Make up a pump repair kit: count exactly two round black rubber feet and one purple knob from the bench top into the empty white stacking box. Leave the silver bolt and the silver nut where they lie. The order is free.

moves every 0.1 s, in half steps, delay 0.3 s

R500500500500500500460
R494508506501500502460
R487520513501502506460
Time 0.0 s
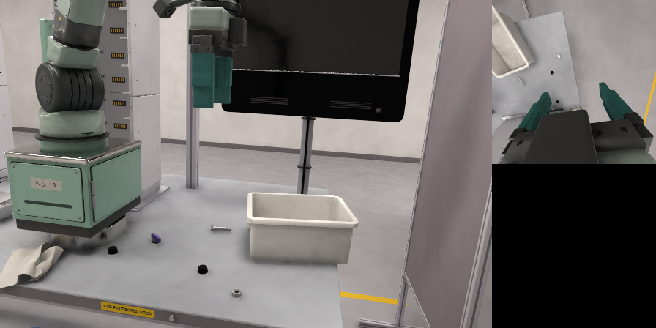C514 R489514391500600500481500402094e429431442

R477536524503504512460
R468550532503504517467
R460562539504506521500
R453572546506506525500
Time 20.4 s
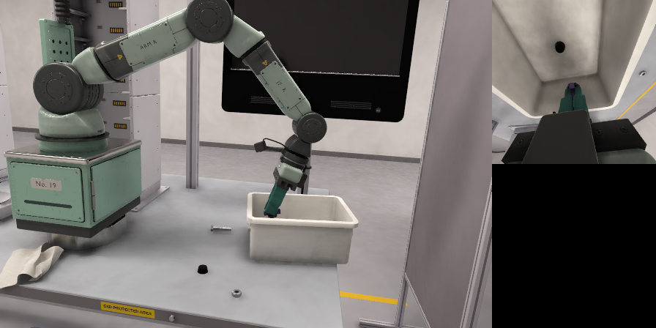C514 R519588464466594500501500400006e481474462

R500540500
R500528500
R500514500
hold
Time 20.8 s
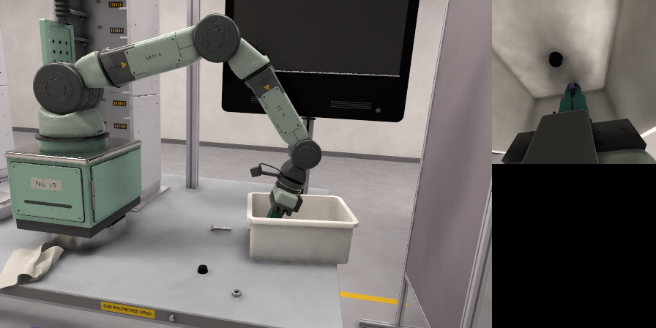C514 R518601464466594500501500400006e485484462

hold
R500500500500500500537
hold
hold
hold
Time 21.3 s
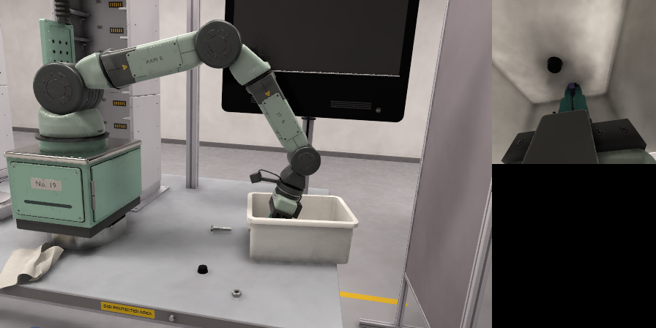C514 R518605464466594500501500400006e486487462

hold
hold
R500496500
R500482500
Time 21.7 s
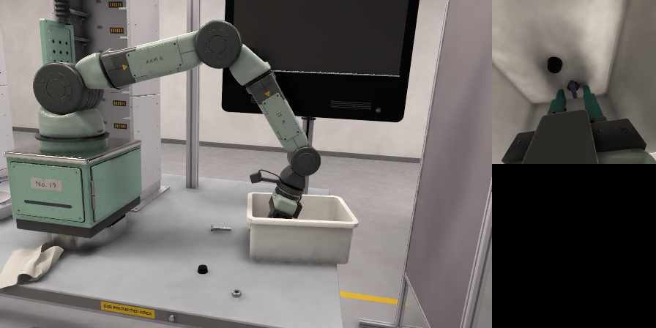C514 R518605464466594500501500400042e486487462

R500466500
R500450500
R502436499
R503420493499500498500
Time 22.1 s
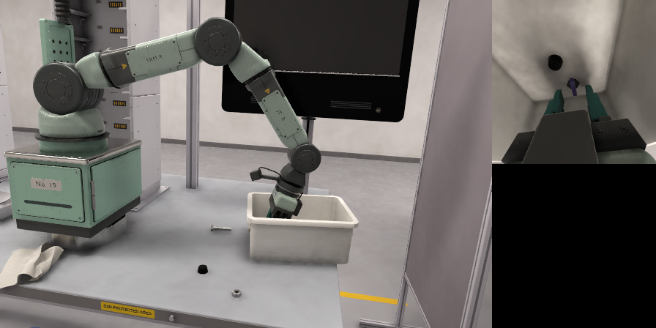C514 R518602464466594500501500400043e486485462

R501416486498500497500
R489424479499502494500
R470438471500504493500
R451458462500506493500
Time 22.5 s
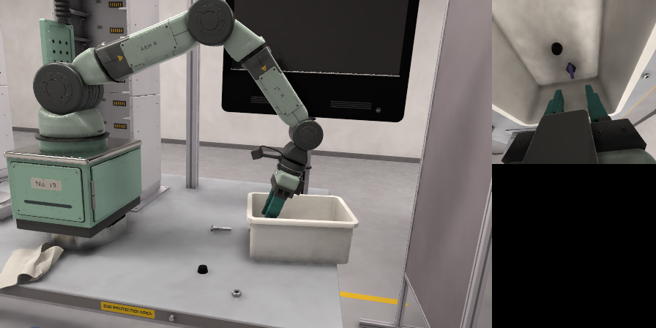C514 R518589463467594500501500400043e482475462

R436476453500506493500
R423492444499508491500
R422508442499508491500
R429528443499506491500
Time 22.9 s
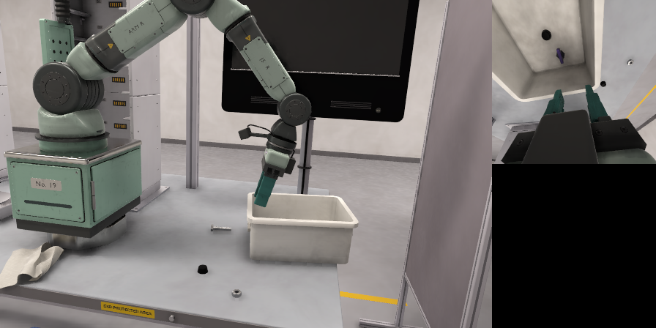C514 R511575456473596500498500400043e473460458

R437542443499506491500
R444548448499508491500
R454548456500506493500
R461548463499504494500
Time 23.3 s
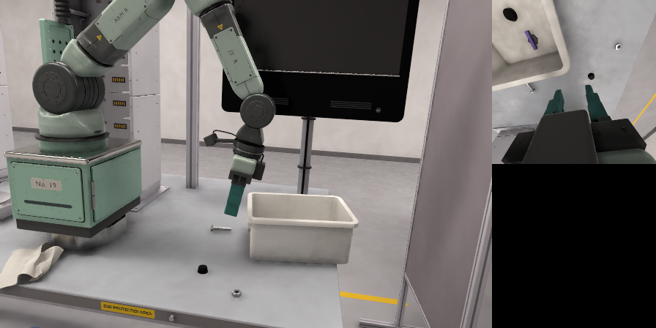C514 R494579443480598501492499400043e464452452

R472542473500504496500
R483534484
R491526494499500498500
R496516498
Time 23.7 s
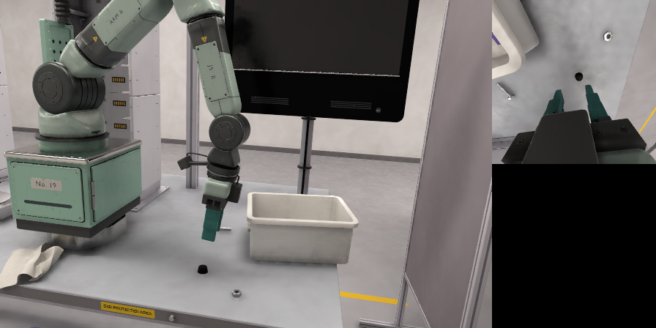C514 R485589434485599501488500401043e465455443

hold
hold
hold
R497518499
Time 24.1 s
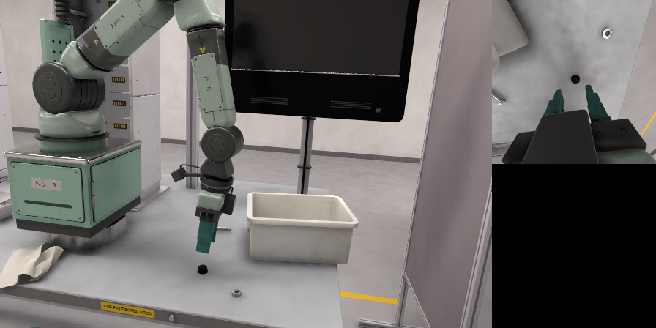C514 R483594433486599501487500401043e467459441

R495538496
R492550495
R493552497
R494544499
R496530498500502500500
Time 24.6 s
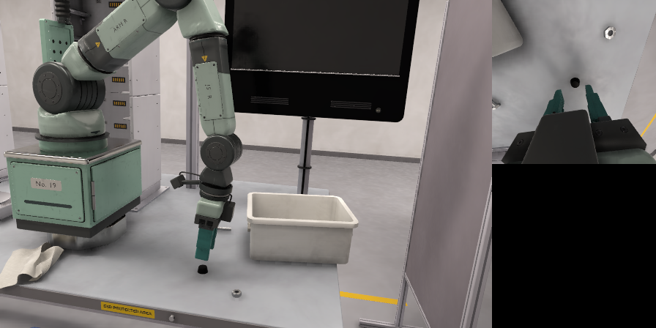C514 R482599432486599501488500401043e469462440

R499514498
hold
R500500500
hold
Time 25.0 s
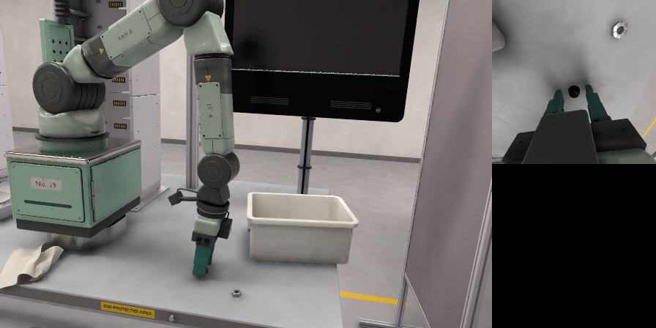C514 R481608432486599502487500401043e474470438

R500500500500500500460
R500500500500500500460
R500500500500500500460
R500500500500500500466
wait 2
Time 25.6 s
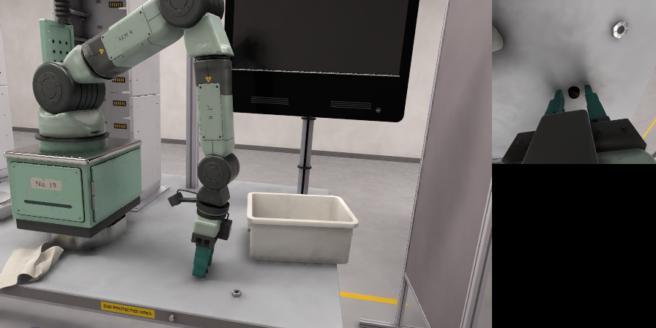C514 R481608432486599502487500401034e474470438

R500496500
R503482501
R506466501502500499500
R511450507
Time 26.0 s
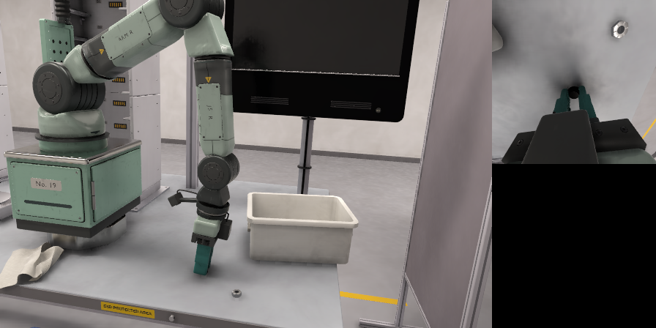C514 R481608432486599502487500401020e474470438

R518436515501498502500
R530424526
R543418535
R550420542
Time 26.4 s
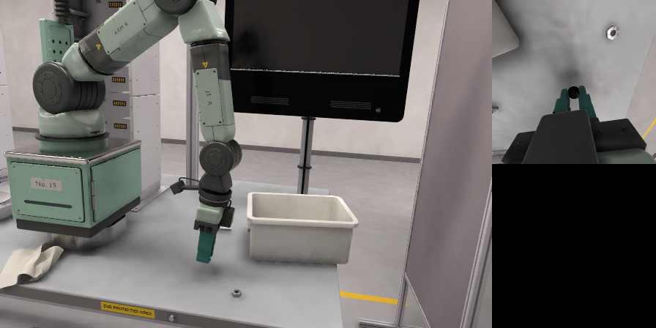C514 R483599433486599502487500401020e470464438

R553428545
R565438549
R576452552
R585472554
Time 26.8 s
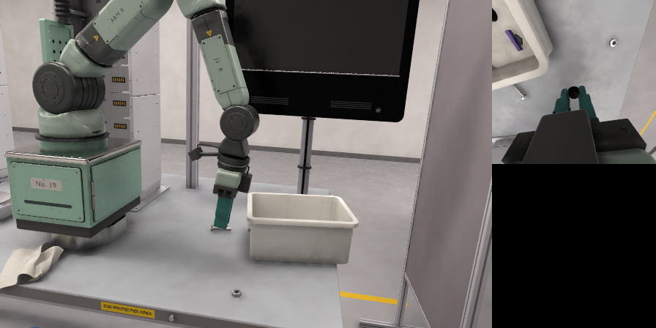C514 R492582441486599502488500401020e464453447

R589486553
R590496550
R590500548
R588502547
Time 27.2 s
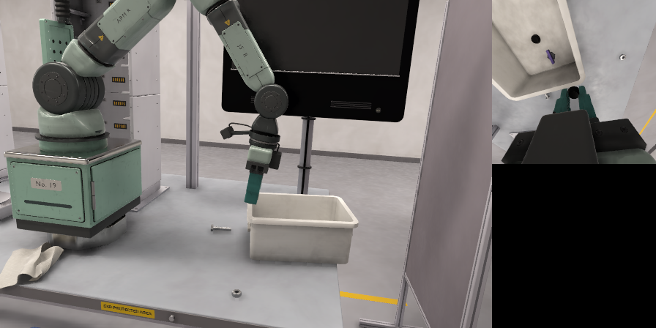C514 R507573450485599502487500401020e465452455

R576504540
R566506535501498497500
R553508529
R537510522
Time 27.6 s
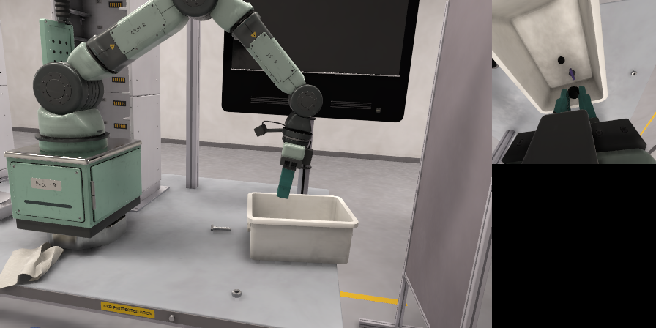C514 R529573462485599502488500401020e473461461

R525512513
R512510504
R504504502
hold
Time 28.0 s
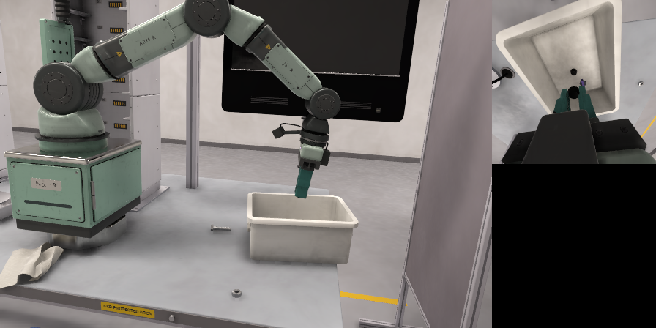C514 R539575468486599502488501401020e479470464

hold
R503518498
R509538495498502501500
R510558494
R509574495499502498500
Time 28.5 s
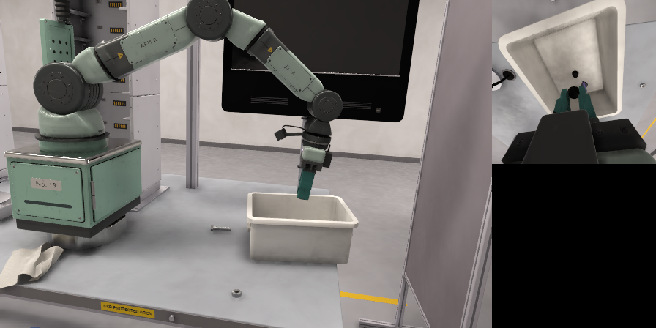C514 R540575468486599502488501401020e480472465

R507582496
R505582497
R502572499
R500558500
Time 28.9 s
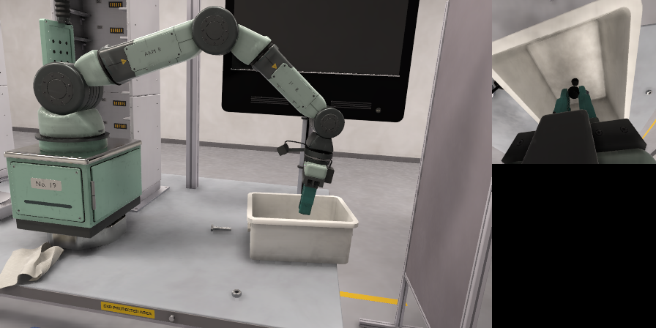C514 R542585467486599502487500401020e484481465

R501542502
R500530500
R500514500
hold
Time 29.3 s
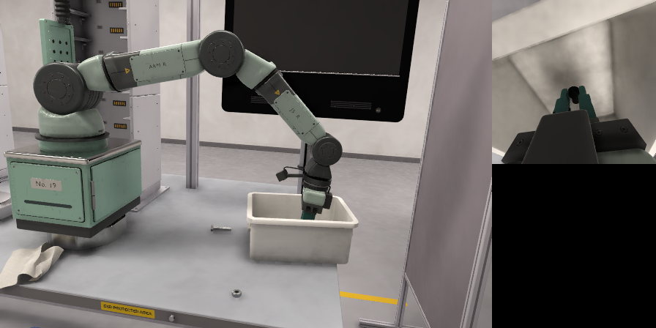C514 R543601467486599502487500401020e488492465

hold
hold
R500500500500500500523
hold
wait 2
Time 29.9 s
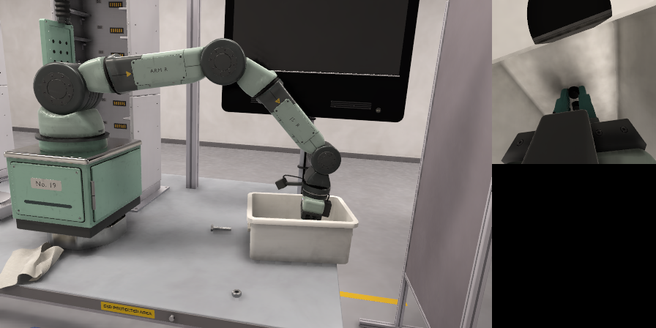C514 R543607467487599502487500401020e489496465

hold
hold
R500490500
R500474500
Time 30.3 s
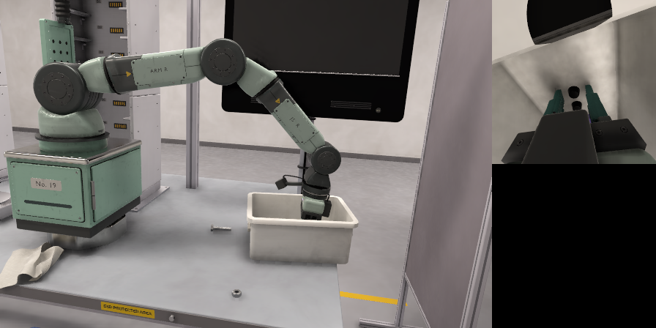C514 R543607467487599502487500401043e489496465

R500454500
R500436500
R501420502
R501408502
R502402499
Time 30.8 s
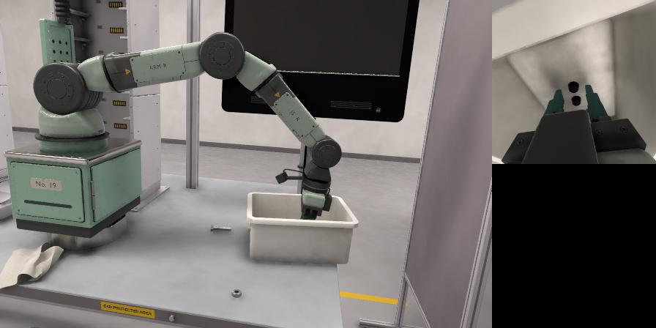C514 R542603467487599502487500401043e487491465

R502408499
R500424500
R500434500
R500450500
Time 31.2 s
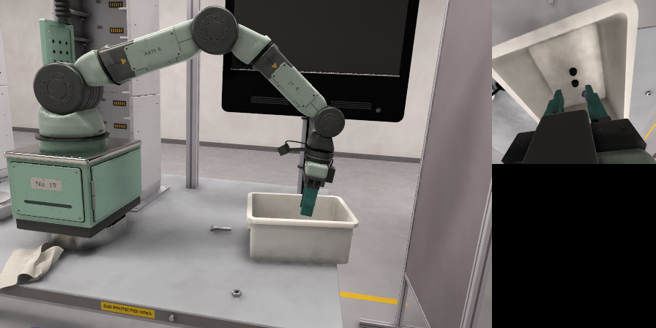C514 R543585467487599502487500401043e483478465

R500464500
R500476500
R500490500
hold
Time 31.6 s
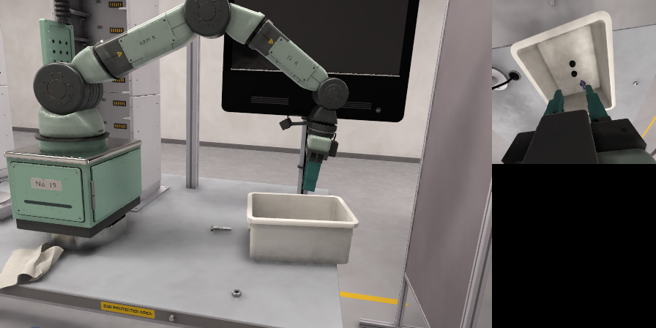C514 R543567467487599502487500401043e479470465

hold
R500500500
hold
hold
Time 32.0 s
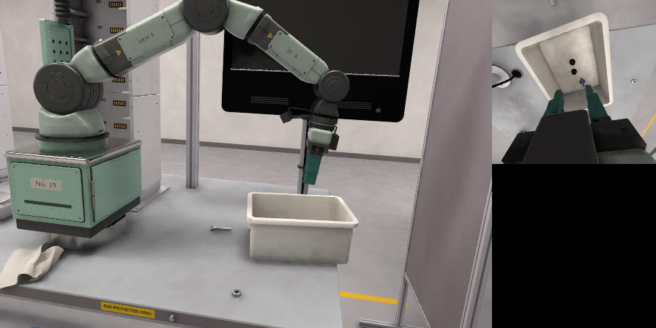C514 R543564467487599502487500401043e478468465

hold
hold
hold
hold
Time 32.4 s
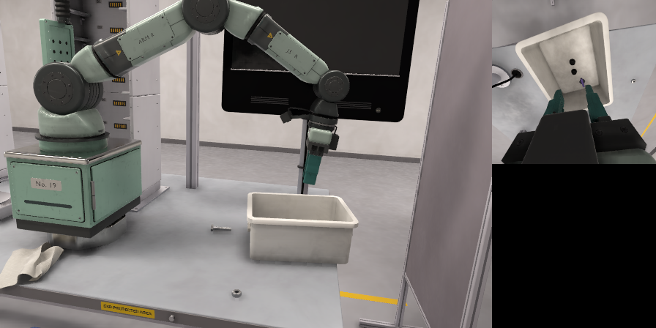C514 R543564467487599502487500401043e478468465

hold
hold
hold
hold
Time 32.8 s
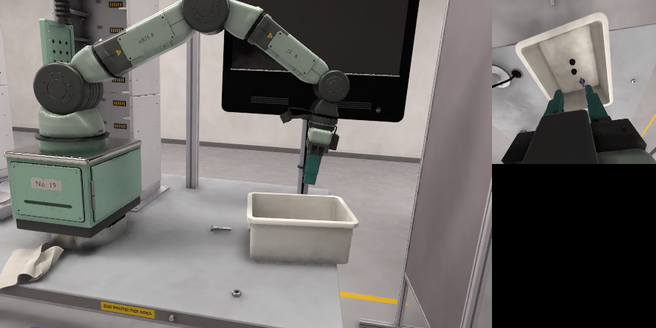C514 R543564467487599502487500401043e478468465

done
